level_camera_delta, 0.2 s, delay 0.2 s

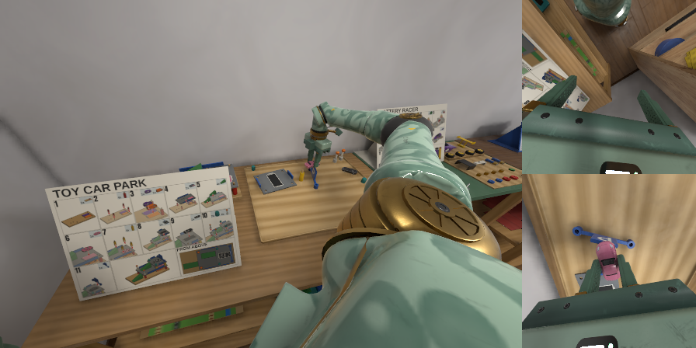R 228 434 628, 2 100 -1, 43 -1 -90, 31. L -320 280 -24, 1 100 0, -58 0 -81, 110. Base. Head -54 39. Camera 543, 0 62 78, 100 0 0

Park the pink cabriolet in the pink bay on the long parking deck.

R383497493500504501490 L500500500500500500500 B500500500
